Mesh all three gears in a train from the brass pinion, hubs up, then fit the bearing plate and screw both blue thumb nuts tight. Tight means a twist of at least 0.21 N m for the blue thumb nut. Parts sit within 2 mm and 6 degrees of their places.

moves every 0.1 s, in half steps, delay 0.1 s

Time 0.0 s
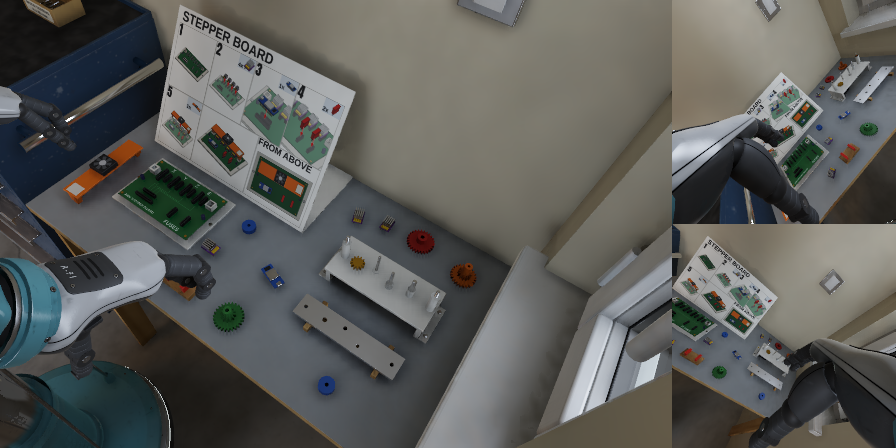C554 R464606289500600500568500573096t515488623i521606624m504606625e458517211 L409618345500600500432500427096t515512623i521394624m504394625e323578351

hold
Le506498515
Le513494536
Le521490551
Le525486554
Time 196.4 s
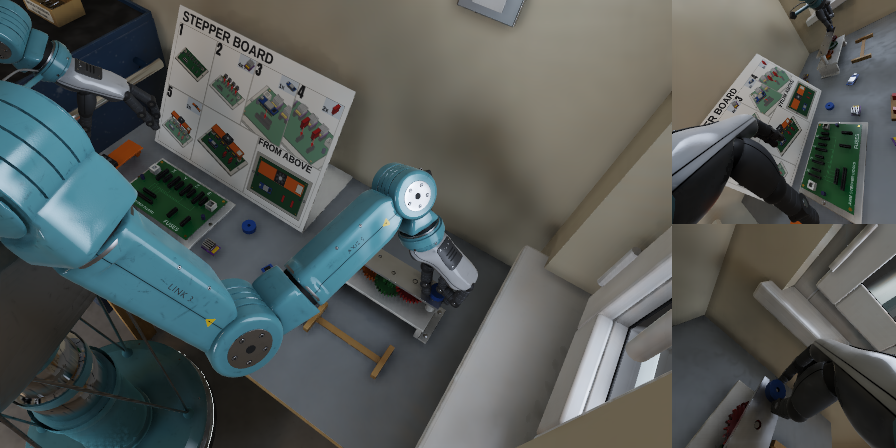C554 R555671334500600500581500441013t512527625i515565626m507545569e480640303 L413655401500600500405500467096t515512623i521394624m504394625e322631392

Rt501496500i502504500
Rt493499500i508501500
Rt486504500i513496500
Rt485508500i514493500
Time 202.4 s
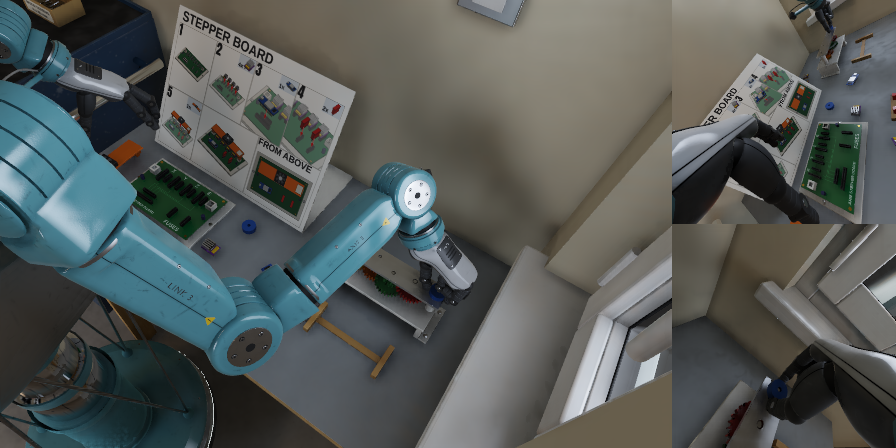C554 R555671335500600500581500441013t515527624i516565625m507544567e480640303 L413655401500600500405500467096t515512623i521394624m504394625e322631392

Rm500500497
hold
hold
Rm500501499
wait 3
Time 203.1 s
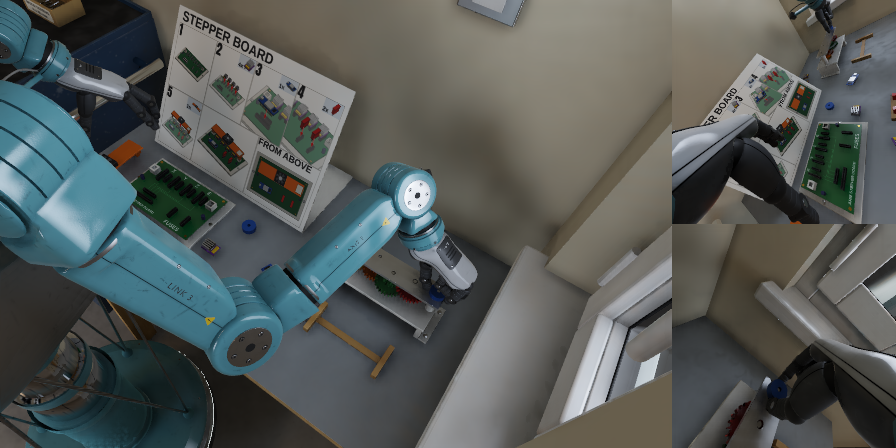C554 R555671334500600500581500441014t515527624i516565625m507545563e480640303 L413655401500600500405500467096t515512623i521394624m504394625e322631392

hold
hold
hold
hold
R500504500
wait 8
R500504500500502500500
R500502500500514500500
R502504500500526500500
R502504500500530500500
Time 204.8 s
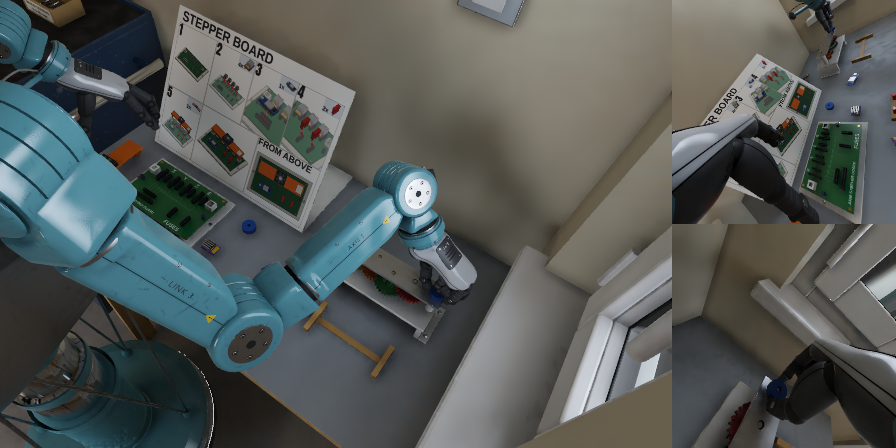C554 R555671334500600500575500433013t514527624i516565625m507545563e480640306 L413655401500600500405500467096t515512623i521394624m504394625e322631392

R500504500500532500500
R500504500498532500500
R500504500498532500500t505512498i500490497
R500504500500532500500
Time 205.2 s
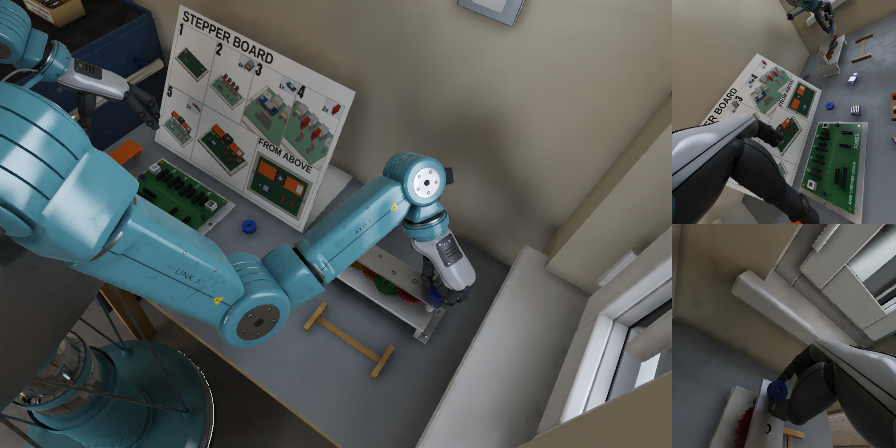C554 R555671335500600500558500418013t512527624i516564625m507545563e482638313 L413655401500600500405500467096t515512623i521394624m504394625e322631392

R500504500500534500500
R500504500500534500500t508512497
R500504500498532500500
R500504500498532500500
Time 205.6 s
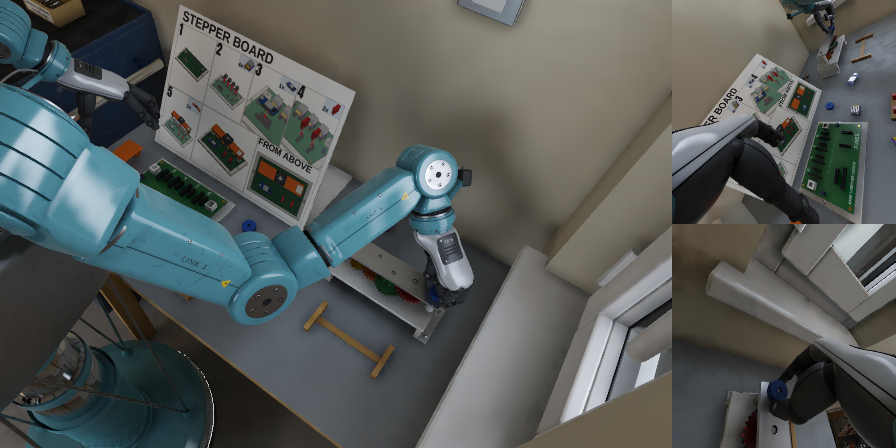C554 R555671334500600500540500408012t511528624i516564625m507545563e484637318 L413655401500600500405500467096t515512623i521394624m504394625e322631392

R500504500500532500500
R500502500500524500500t511512497
R500504500500516500500
R500504500500514500500
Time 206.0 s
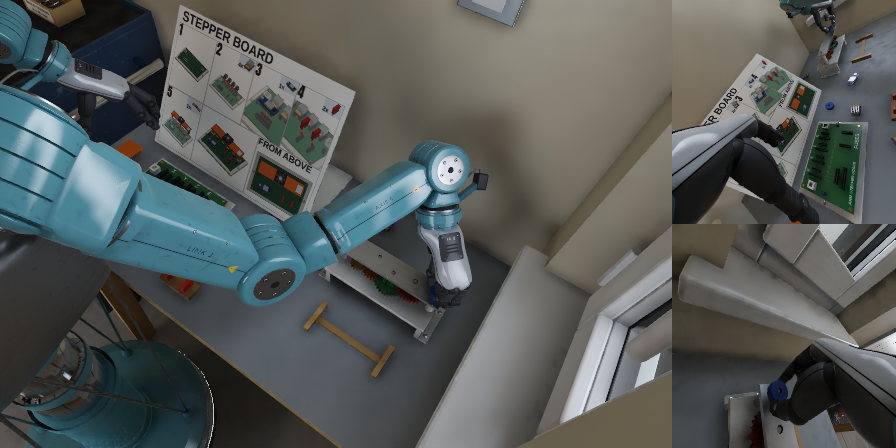C554 R555671334501600500522500402012t510527624i516564625m507545563e486634324 L413655401500600500405500467096t515512623i521394624m504394625e322631392

R498504500500512502500
R500500500500498500500
hold
hold
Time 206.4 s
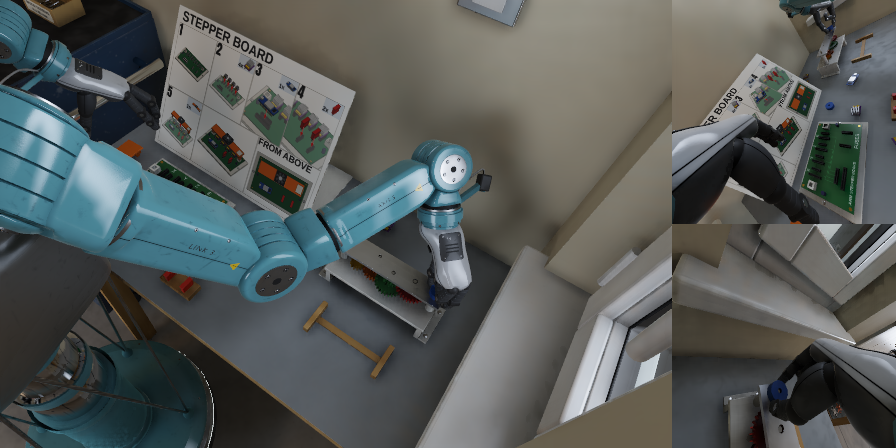C554 R555671334501600500521500402012t511527624i516564625m507545563e486634324 L413655401500600500405500467096t515512623i521394624m504394625e322631392

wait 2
R500500500500500500500t508508498i500494498
Rt502502500i500498500
Rt500499500i500501500
Rt500499500i500501500
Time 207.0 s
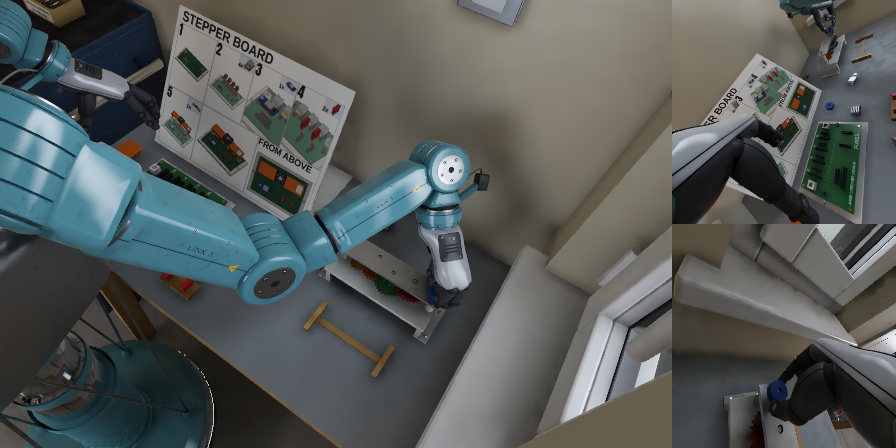C554 R555671334501600500522500402014t511526624i516565625m507545563e486634324 L413655401500600500405500467096t515512623i521394624m504394625e322631392

Rt500498500i500502500
Rt500498500i500502500
Rt500496500i500503500
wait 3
Rt501500500i500501500m500500501
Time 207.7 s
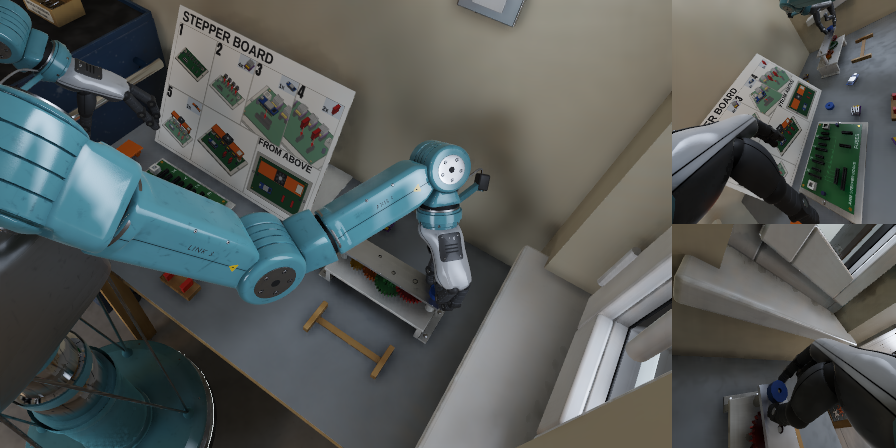C554 R555671334501600500521500402021t510522624i516569625m507545563e486634324 L413655401500600500405500467096t515512623i521394624m504394625e322631392

Rt503501500m500499505
Rt504501501i500502500m500498507
Rm500499507
Rm500500505
Rt502500500
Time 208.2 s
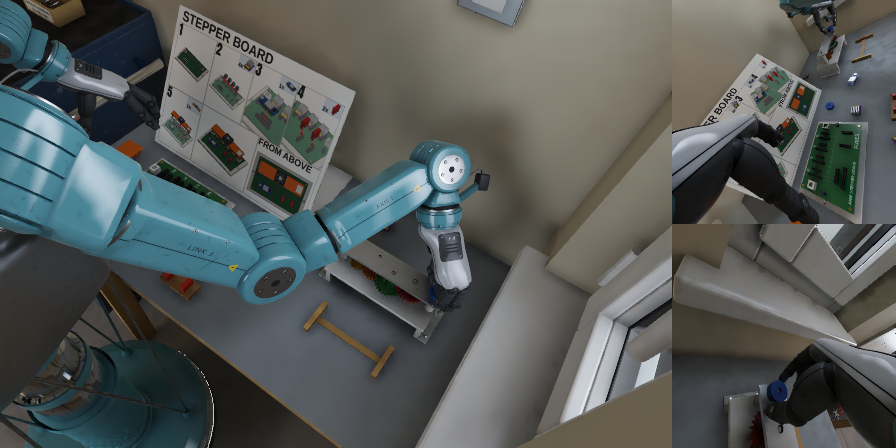C554 R555671334501600500521500402020t514522625i516571625m507543571e486634324 L413655401500600500405500467096t515512623i521394624m504394625e322631392

hold
hold
hold
R500502500500484500500
R500502500500458500500
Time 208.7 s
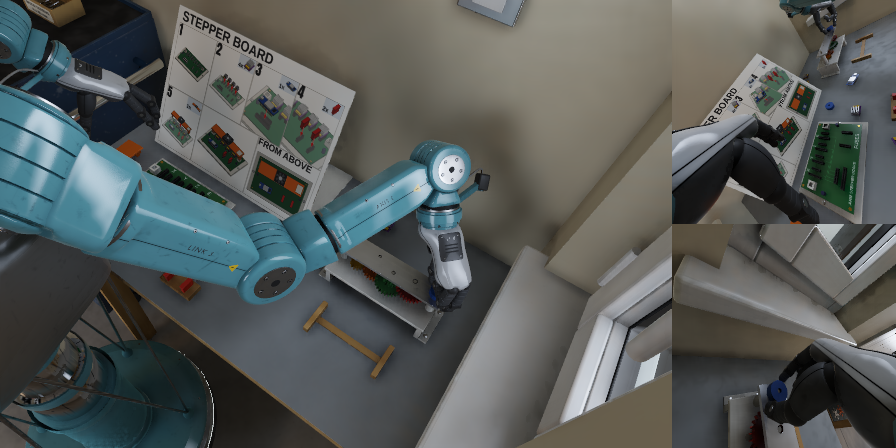C554 R555671334501600500525500403020t515523624i516571625m507544572e486634323 L413655401500600500405500467096t515512623i521394624m504394625e322631392

R500502500500442500500
R500502500500438500500
R500502500500436500500t499499500
R498502500500436500500
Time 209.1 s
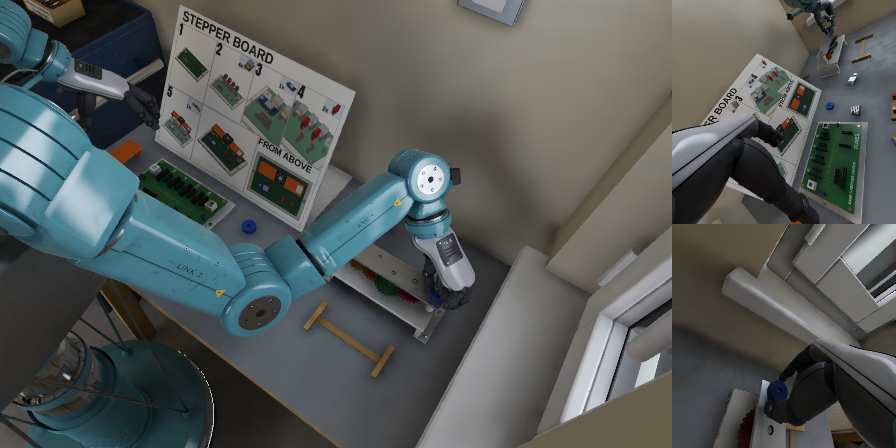C554 R555671335501600500564500423020t516523624i516571625m507544572e481639312 L413655401500600500405500467096t515512623i521394624m504394625e322631392

R498502500500436500500
R498502498500438500500t498499500
R500502498500438500500
R500500498500452500500
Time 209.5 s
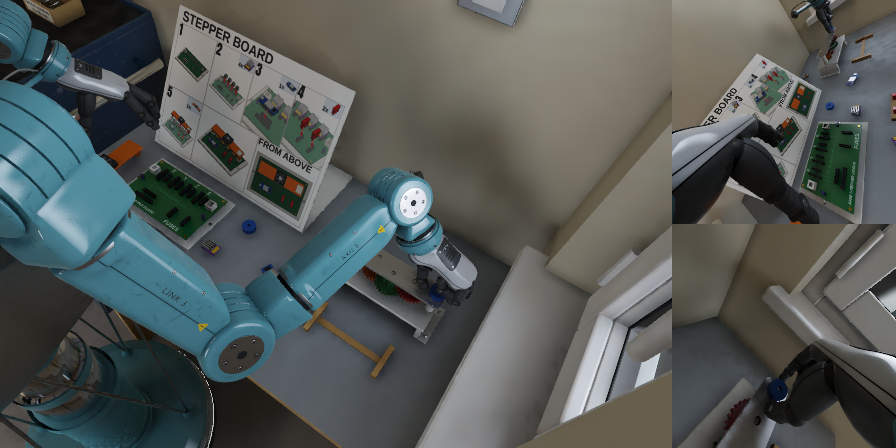C554 R555671334500600500592500460020t515522624i516571625m507544572e477641298 L413655401500600500405500467096t515512623i521394624m504394625e322631392

hold
R502502500
R502502502500500500500
R502500500
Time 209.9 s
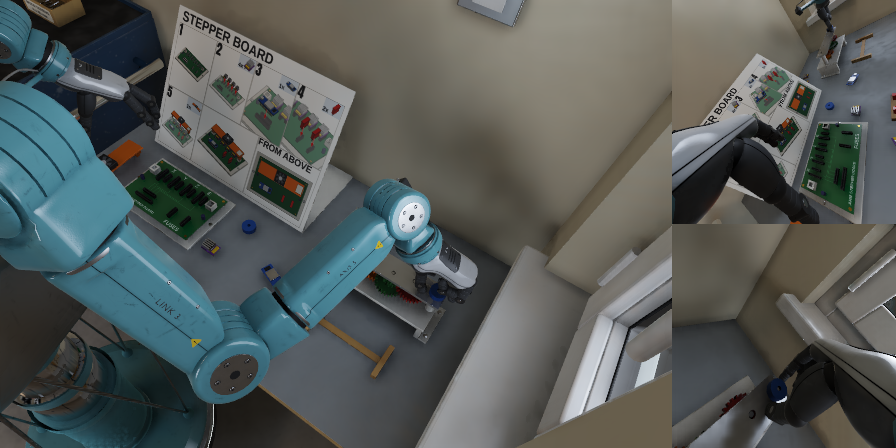C554 R555671334500600500595500470021t513522624i516571625m507544572e477640295 L413655401500600500405500467096t515512623i521394624m504394625e322631392

Rt501500500
hold
Rt501501500
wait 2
Rt501503500i499497500m500500502
Rt501505500i500496500
Ri500495500
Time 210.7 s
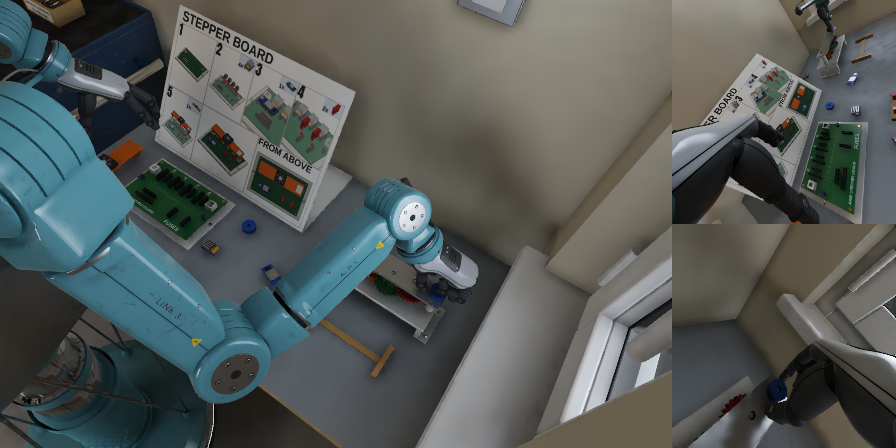C554 R555671334500600500595500470018t515523624i515570625m507544573e477640296 L413655401500600500405500467096t515512623i521394624m504394625e322631392

Rt500504500i500495500
Rt500504500i500495500
R500502500t500500499i500499500
Rt500504499i500495499m500500499
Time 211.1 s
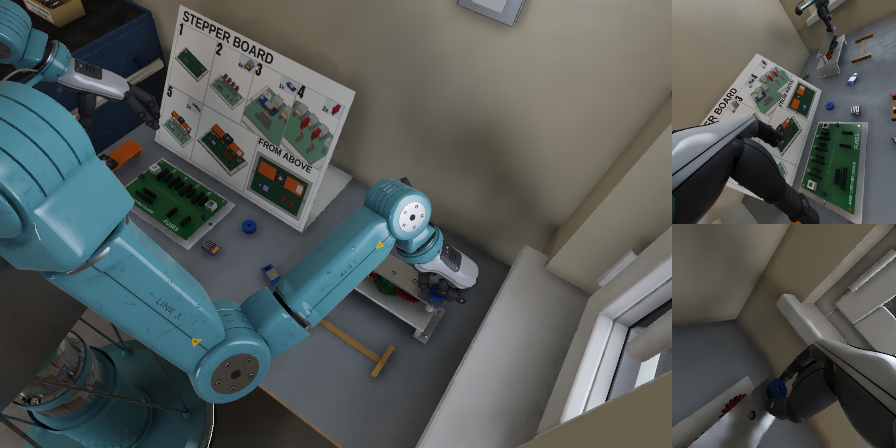C554 R555671334500600500595500470012t515527624i515565625m507544573e477640296 L413655401500600500405500467096t515512623i521394624m504394625e322631392

R500504500t501509498i501491497m500500497
Rt501511497i501489496
R500504500m500500497
Rt501511497i502489497m500500497
Rt501511498m500500497
Rm500500497
hold
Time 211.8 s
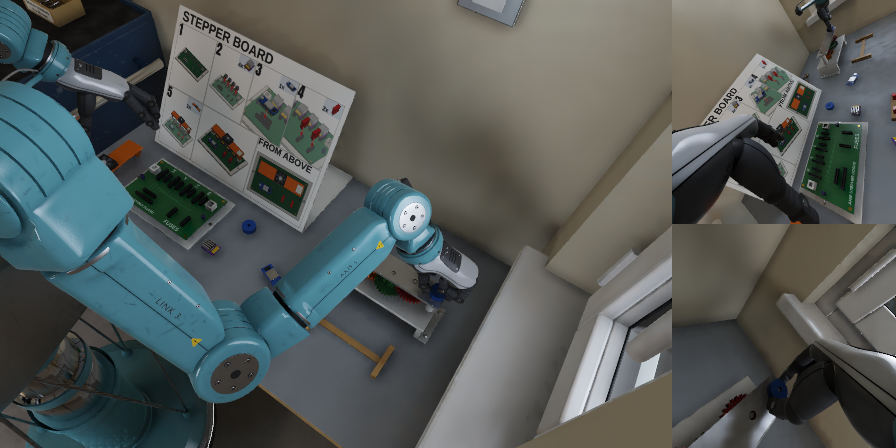C554 R555671334500600500595500470012t515528624i516565625m507544569e477640296 L413655401500600500405500467096t515512623i521394624m504394625e322631392

Rm500500497
hold
Rm500500497
hold
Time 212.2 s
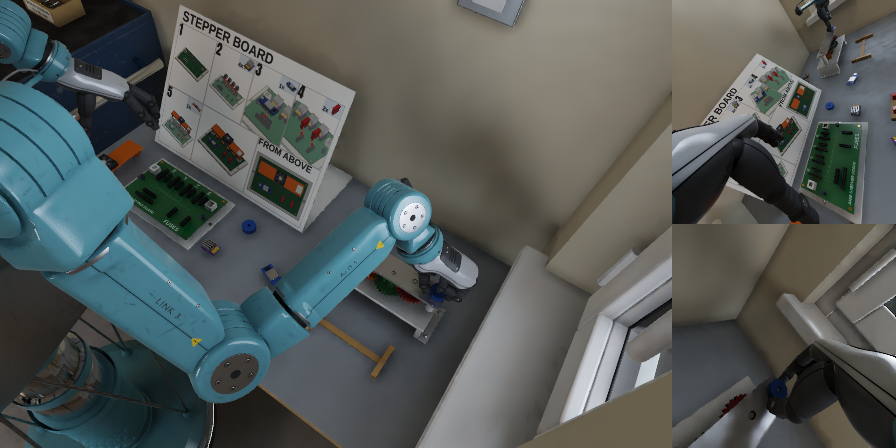C554 R555671334500600500595500469011t515528624i516565625m507544565e477640296 L413655401500600500405500467096t515512623i521394624m504394625e322631392

hold
Rm500501498
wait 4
R500504500500500502500
hold
R500504500500500500500
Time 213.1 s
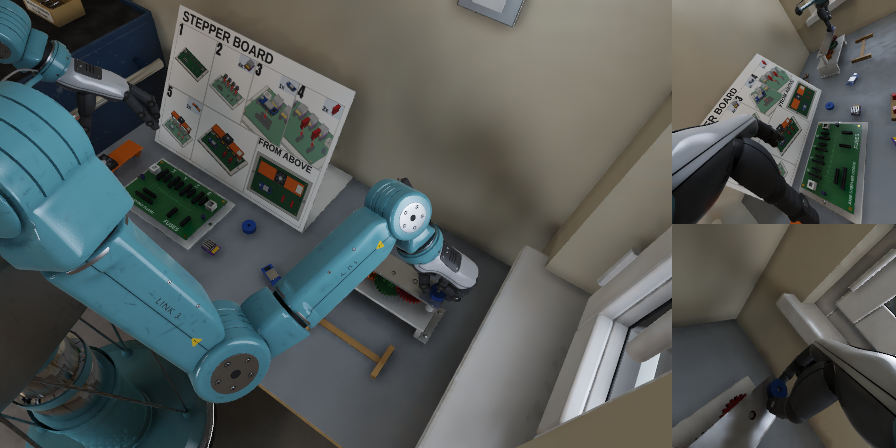C554 R555671334499600501595501469012t515528624i516565625m507545562e477640296 L413655401500600500405500467096t515512623i521394624m504394625e322631392

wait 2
R500504500500502500500
R500504500500510500500
R500504500500518500500
R500504500500522500500
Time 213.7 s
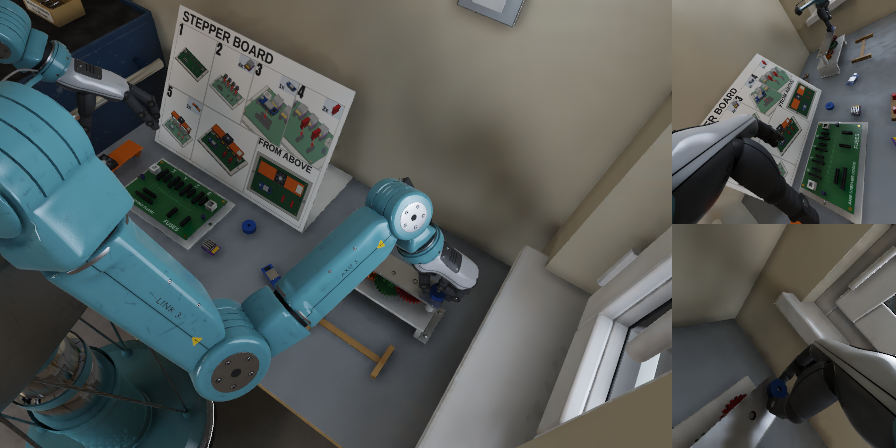C554 R555671334499600501594501465012t514528624i516565625m507545562e477641298 L413655401500600500405500467096t515512623i521394624m504394625e322631392

R500504500500522500500
R500504500498522500500
R500504500498522500500t505511497
R500504500500524500500
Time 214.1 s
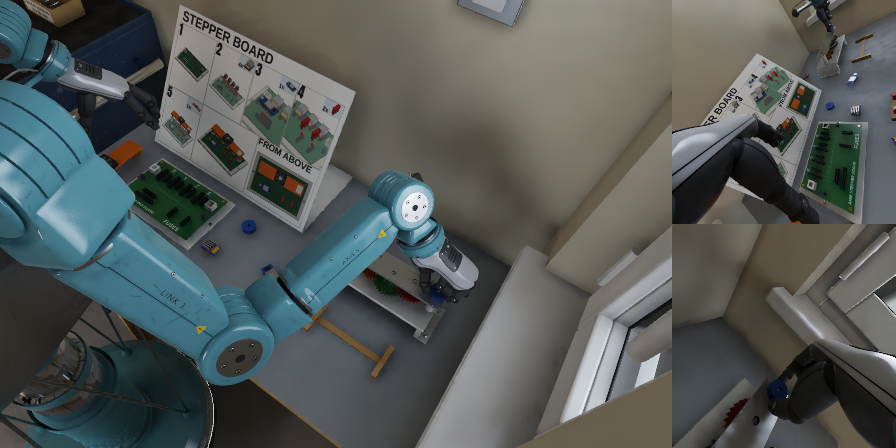C554 R555671335500600501587501451012t512528624i516565625m507545562e478641303 L413655401500600500405500467096t515512623i521394624m504394625e322631392

R500504500500524500500
R498504500500522500500
R498504500500516500500t508512498i500489497
R500504500500512500500
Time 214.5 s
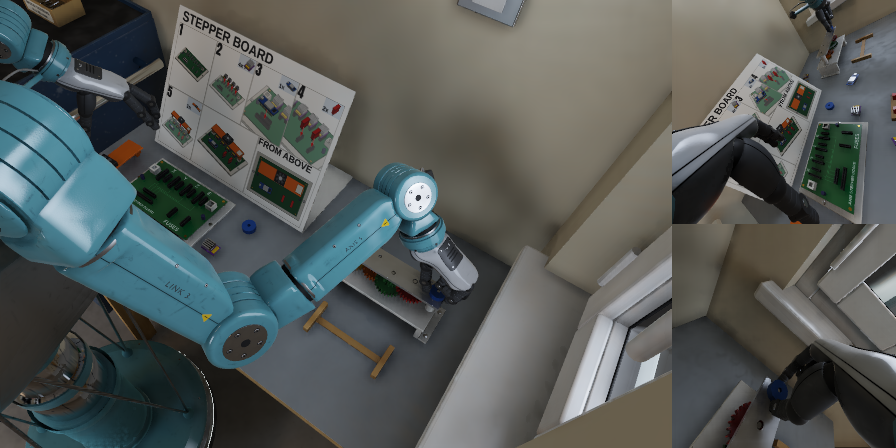C554 R555671334500600501579501438012t511528624i516565625m507545562e478641307 L413655401500600500405500467096t515512623i521394624m504394625e322631392

R502504502498510500500
R502504502498508500500
R500504500500508500500
R500504500500508498500
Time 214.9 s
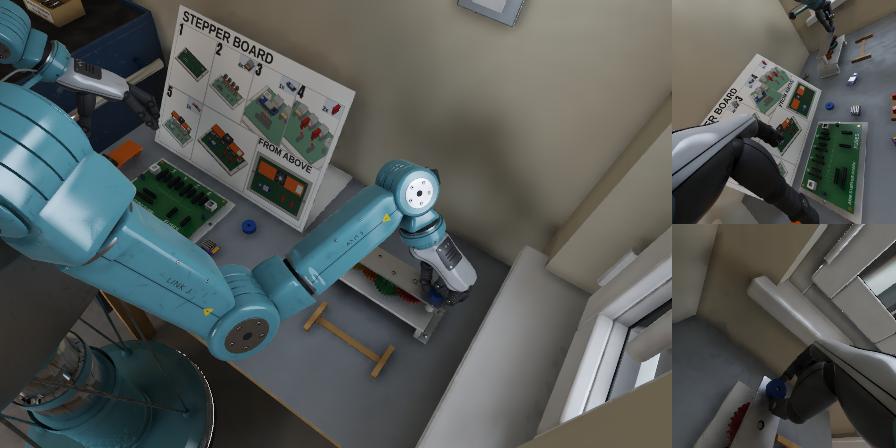C554 R555671334499600500575501434011t512528624i515564625m507545562e479641308 L413655401500600500405500467096t515512623i521394624m504394625e322631392

R502504500500508498500t508511497
R502504502500508500500
R500504500500510500500
R500502500500516500500
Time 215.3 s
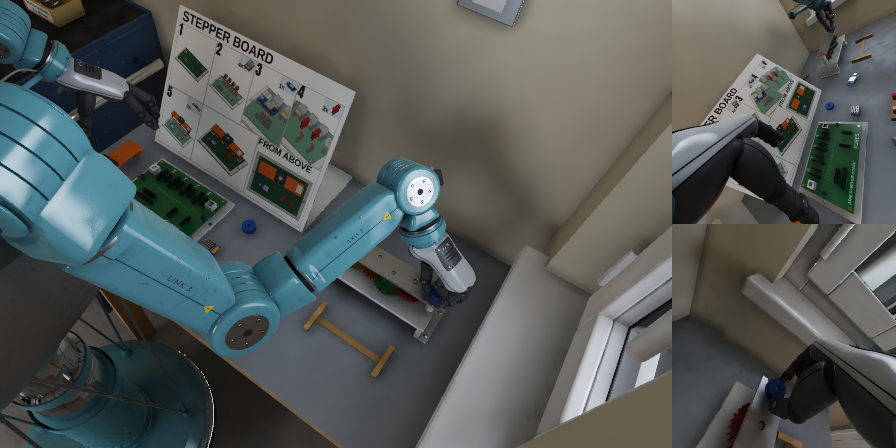C554 R555671334499600501571501429010t512529624i515563625m507545562e479640310 L413655401500600500405500467096t515512623i521394624m504394625e322631392

R500502502500520500500
R502504502500522498500
R500504502500522498500
R500502502500524500500
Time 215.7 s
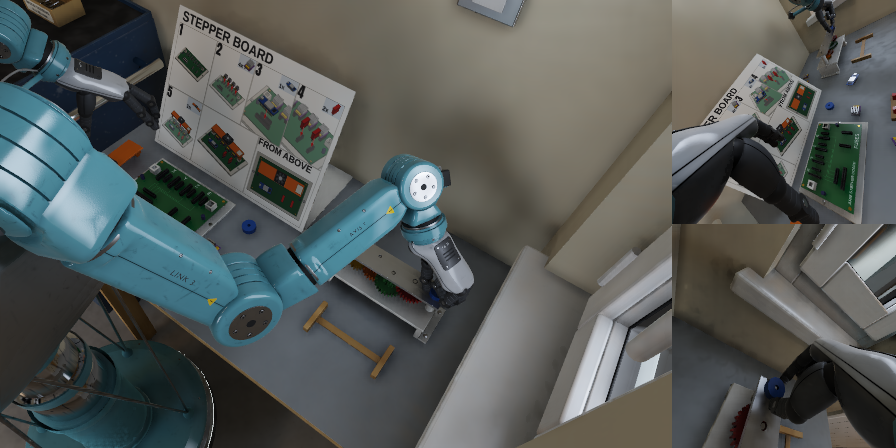C554 R554671334500600501561501420010t512529623i515563625m507545562e480640314 L413655401500600500405500467096t515512623i521394624m504394625e322631392

R502502502500522500500
R500504502500518500500t509510498i501492498
R500504502500512500500
R502504502500508500500
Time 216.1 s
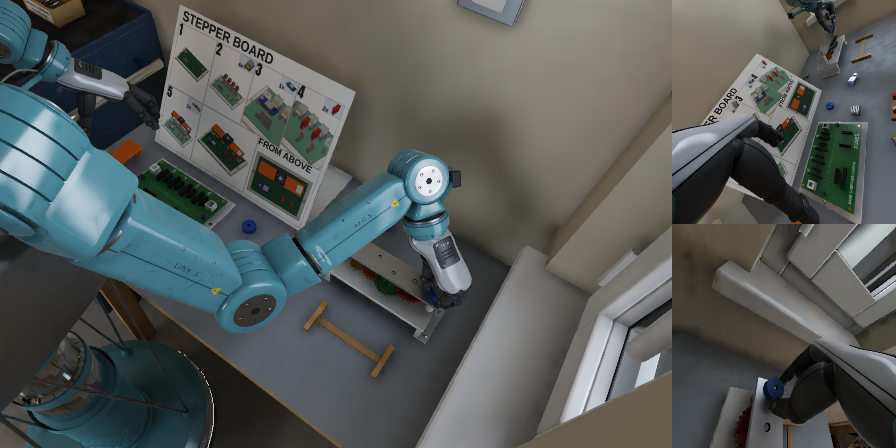C554 R554671333500600501549501413009t513529624i515562625m507545562e480639317 L413655401500600500405500467096t515512623i521394624m504394625e322631392

R502502500500508500500
R502502500500508500500
R502502500500508500500
R502502500500508498500
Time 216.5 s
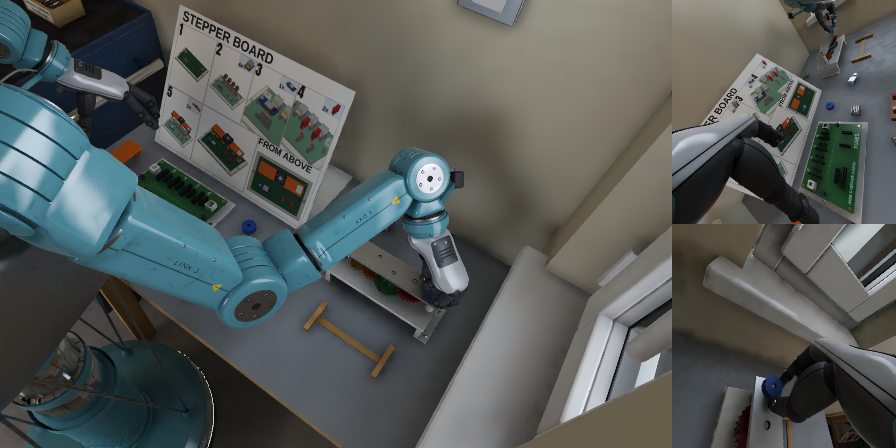C554 R553671333500600500545500411008t514530624i516561624m507545562e481639318 L413655401500600500405500467096t515512623i521394624m504394625e322631392

R502502500500508498500
R502504500500510500500
R504502501500516500500
R504502501500520500500t506510498i501494499
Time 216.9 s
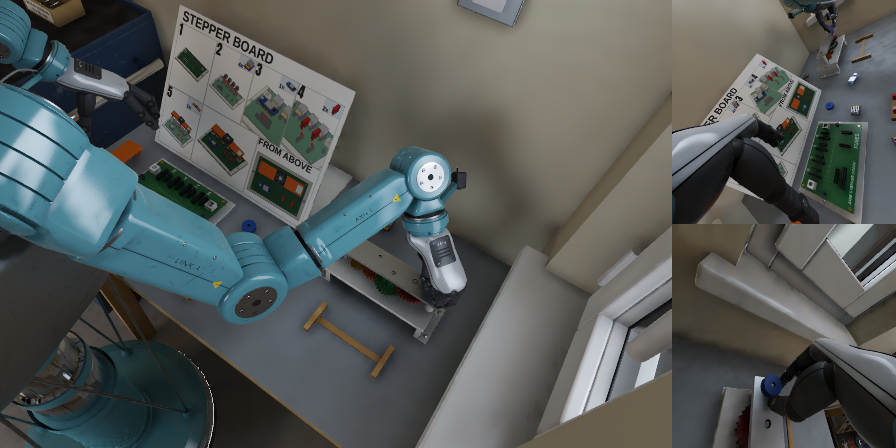C554 R552671333500600500539500408006t515531623i516560624m507545562e481638320 L413655401500600500405500467096t515512623i521394624m504394625e322631392

R502502498500520498500
R504502499500514498500
hold
Rt501511497i501491497
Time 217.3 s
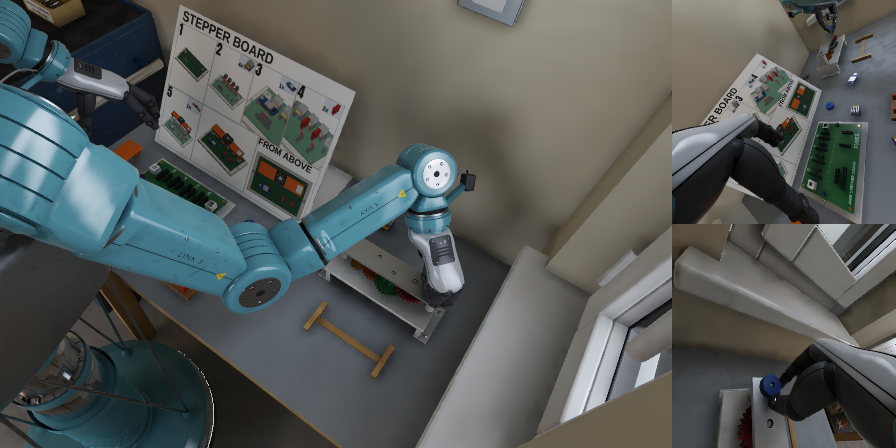C554 R552671333500600501528501404005t515532624i516559624m507545562e482637323 L413655401500600500405500467096t515512623i521394624m504394625e322631392

hold
R504504499500506500500
R502502500500526500500
R500502500500546500500
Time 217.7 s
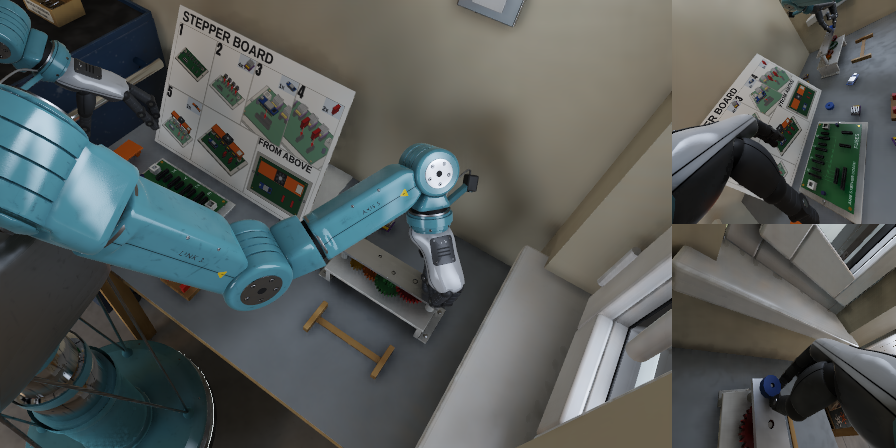C554 R552671333500600501521501402003t513533623i516557624m507545562e483636324 L413655401500600500405500467096t515512623i521394624m504394625e322631392

R500502502500556500500
R499502504500558498500
R500502502498558498500
R500502502498558500500
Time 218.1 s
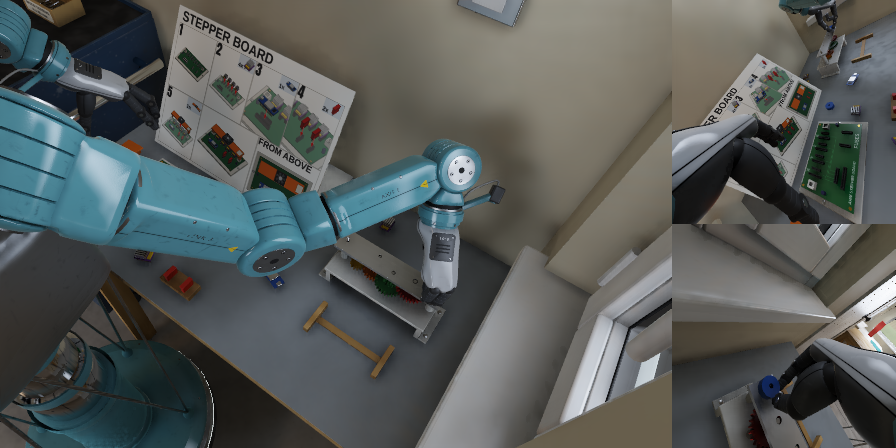C554 R551672334501600501480501402000t512537622i517553623m507545562e487629335 L413655401500600500405500467096t515512623i521394624m504394625e322631392

R500502502498558500500
R502502502500558498500
R502500500500552498500
R504500499498532500500
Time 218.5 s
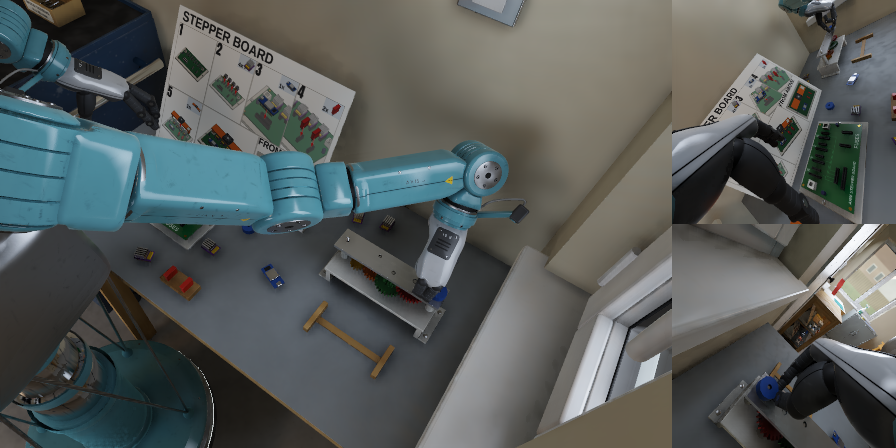C554 R550672335501600501444501417000t512540621i517552622m507545562e494619341 L413655401500600500405500467096t515512623i521394624m504394625e322631392

R505500497498512500500
Ri500497500
Rt504504500
R500500500500500500500t504503500i500498500
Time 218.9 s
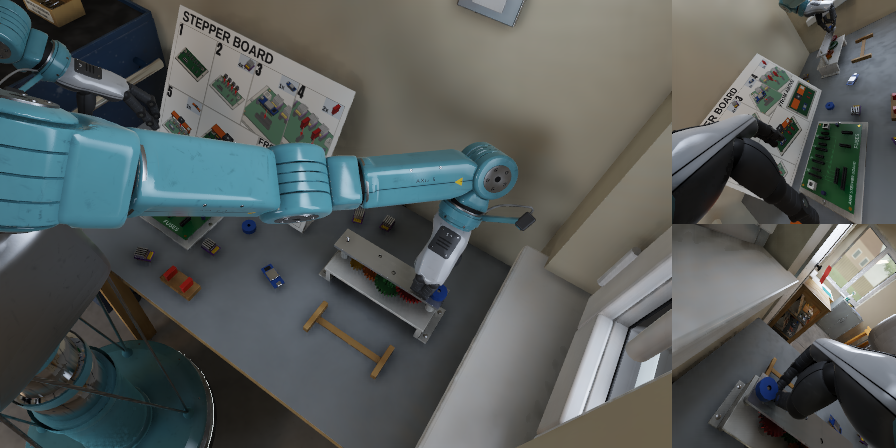C554 R550672335501600500440501420000t511539622i517551623m507545562e495617341 L413655401500600500405500467096t515512623i521394624m504394625e322631392

Rt504498501i499504501m500500502
R502502498t504489502i499514502m499499507
Rt503483502i498519502m499497508
Rt503482502i498519502m499499508
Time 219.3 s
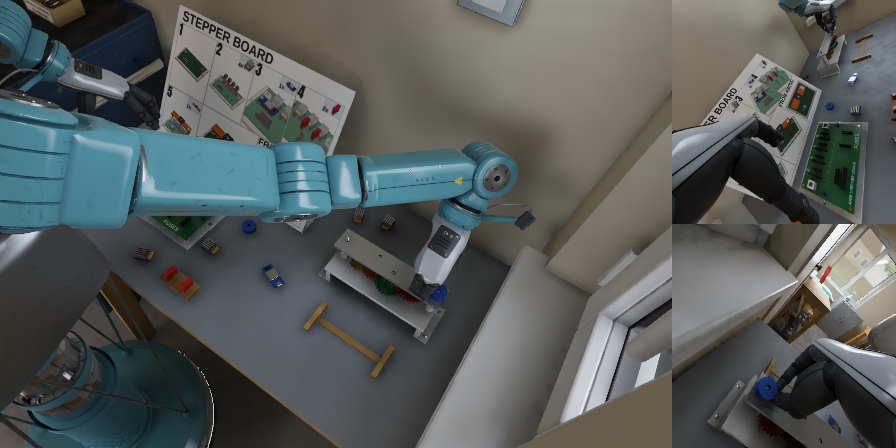C554 R550671336501600500440501420005t513532623i516561624m506543568e495617342 L413655401500600500405500467096t515512623i521394624m504394625e322631392

Rt504485501i499514501m500500505
Rt503489501i500504500m500501504
Rt503491501i500499500
Ri500498500
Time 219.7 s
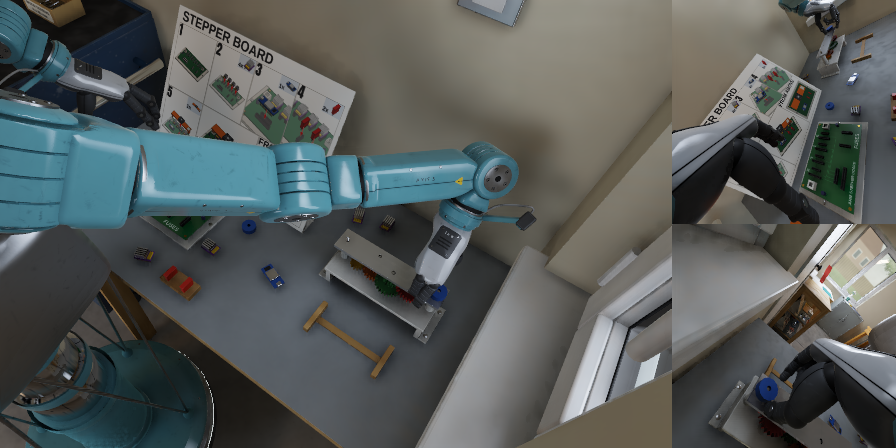C554 R550671335501600500440501420023t516520624i515573625m506543574e495617341 L413655401500600500405500467096t515512623i521394624m504394625e322631392

hold
Rt499502500
Rt499503500
Rt499504500
Rt499504500
Rt499504500
Rt499504500
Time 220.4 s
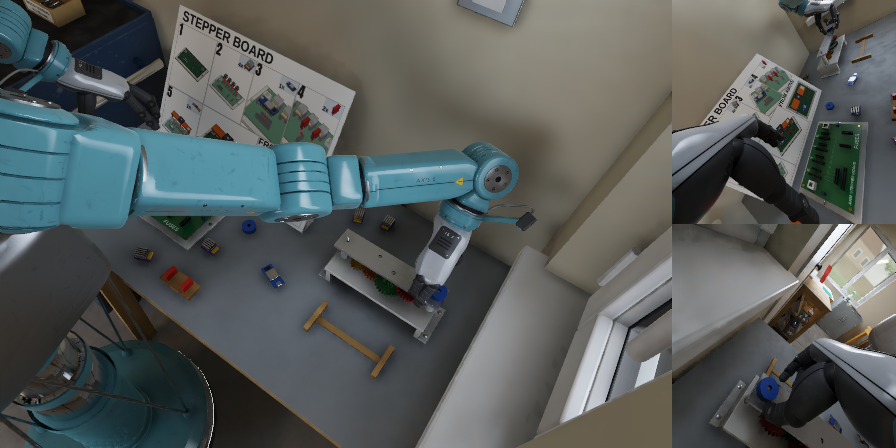C554 R551672335501600500440501420023t516520625i515572625m506543574e495617341 L413655401500600500405500467096t515512623i521394624m504394625e322631392

Rt499505500
hold
Rt499505499
Rt499505499
Rt499506499
hold
hold
R498500500t499507499e497496510
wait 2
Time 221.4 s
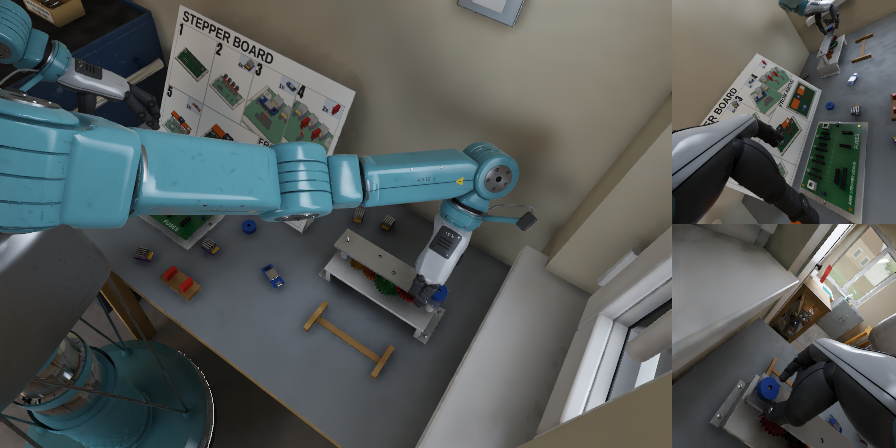C554 R551672336501600501440501420022t515520625i515572625m506543574e495616343 L413655401500600500405500467096t515512623i521394624m504394625e322631392

Rt498507498
Rt498508498
R498500498500494500500
R501500496500472500500
R504500499498448502500
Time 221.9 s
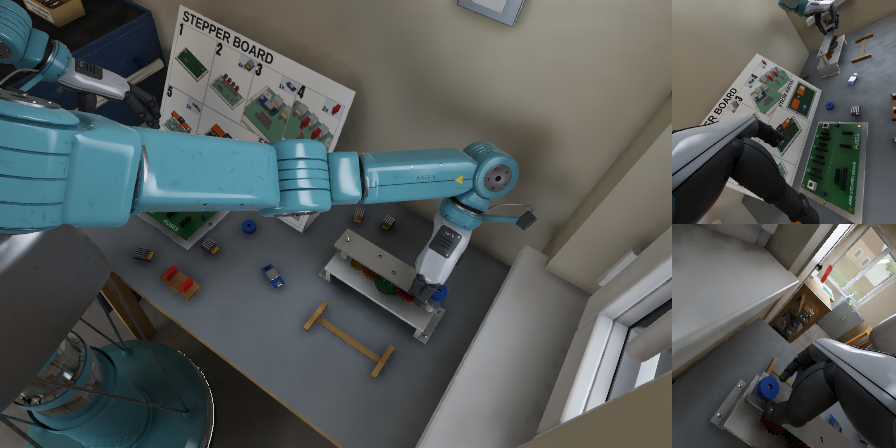C554 R551672336501600501443502418022t515521624i515572625m506543574e493618343 L413655401500600500405500467096t515512623i521394624m504394625e322631392

R498500500500510500500t498509498
hold
hold
R498500500t501504500
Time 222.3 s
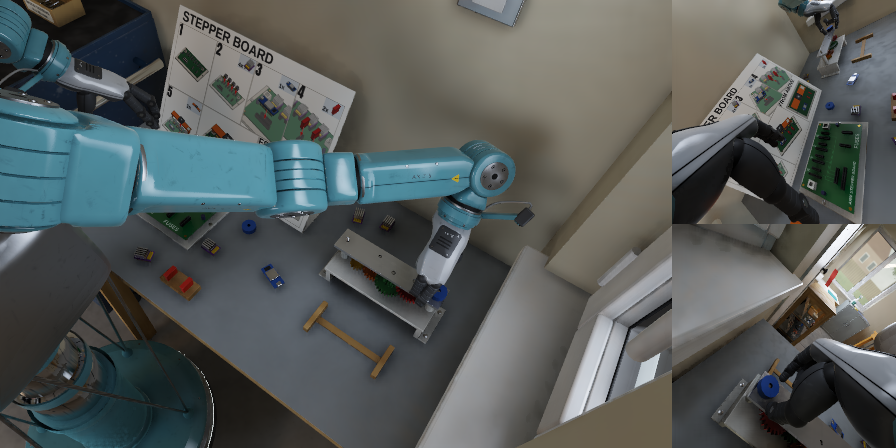C554 R551672336502600501443502418016t513527623i515572625m506543574e494617343 L413655401500600500405500467096t515512623i521394624m504394625e322631392

Rt501501501
R500500500t502495501i500503500
R500500498500504500500t502487501i500509500
R500502498500508500500t502483501i500509500
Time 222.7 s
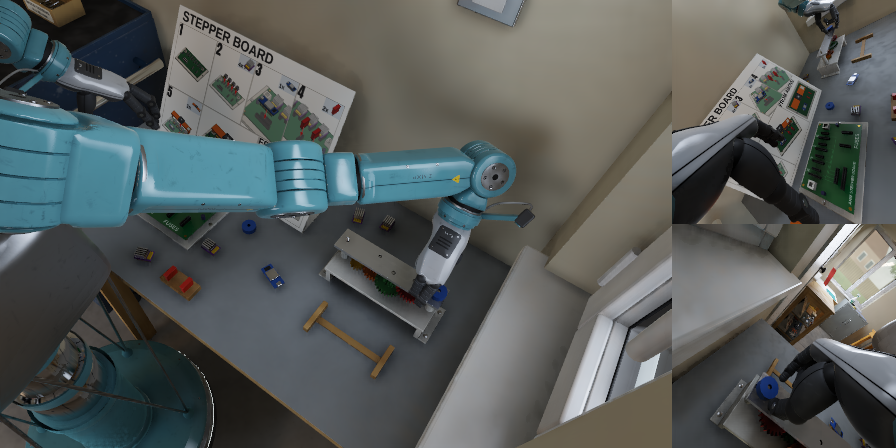C554 R551671336502600501442502418017t514526624i515574625m506543574e494617343 L413655401500600500405500467096t515512623i521394624m504394625e322631392

R502502500500508500500t502484500
R502500500500508500500e508486503
R500500500500508500500t500498500
R500500500500508500500t499502500
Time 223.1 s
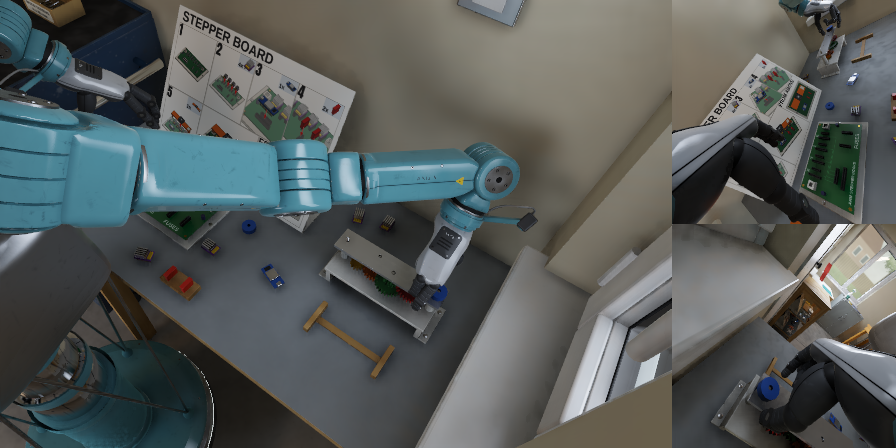C554 R551672335502600501437502422038t516509624i515581625m506543574e495615343 L413655401500600500405500467096t515512623i521394624m504394625e322631392

R500500500500508500500
R500500500500508500500e507488505
R500500500500508500500
hold
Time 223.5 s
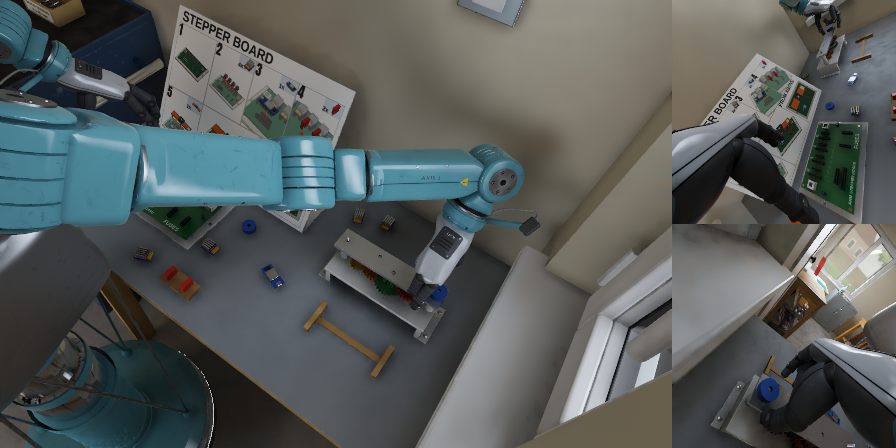C554 R551672335502600501433502425036t515512624i515581625m506543574e496613343 L413655401500600500405500467096t515512623i521394624m504394625e322631392

hold
hold
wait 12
R502500500500488500500
R506500501500466500500
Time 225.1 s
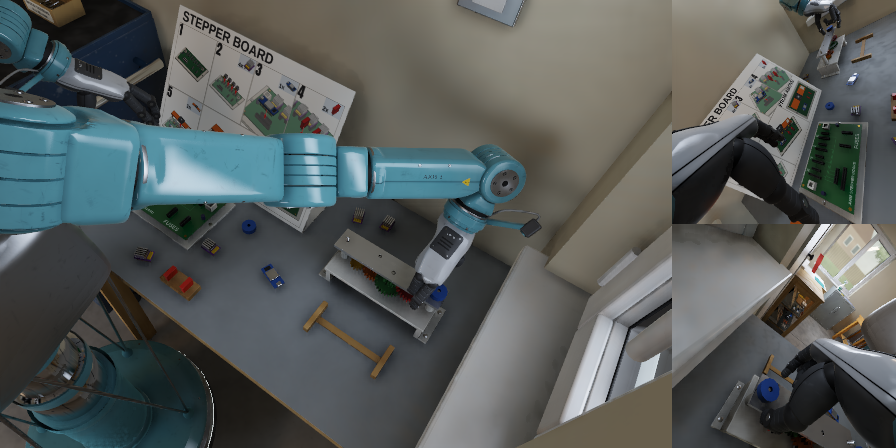C554 R551672335502600501433502426036t515512624i515581625m506543574e496613344 L413655401500600500405500467096t515512623i521394624m504394625e322631392

R506500503500448500500
R506500503500442500500
R504500503500444500500
R504500503500444500500
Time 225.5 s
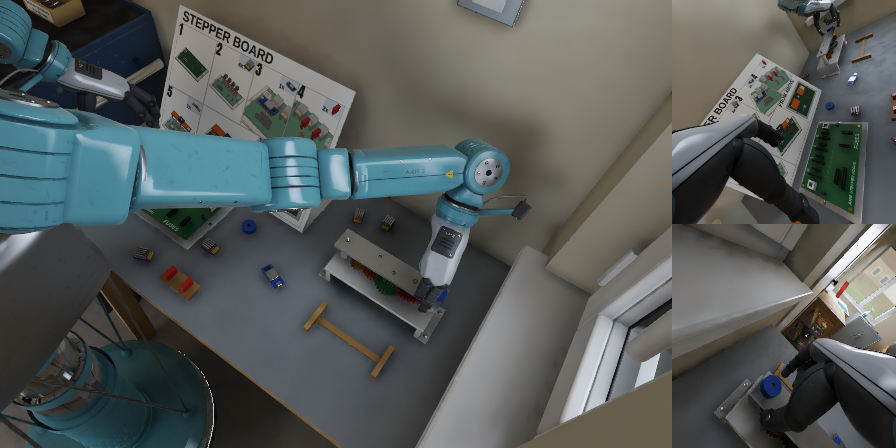C554 R552672336501600501464502407036t515512624i515581625m506543574e488621346 L413655401500600500405500467096t515512623i521394624m504394625e322631392

R504500503500444500500
R504500503500444500500
R502502500500444500500
R502502500500442500500
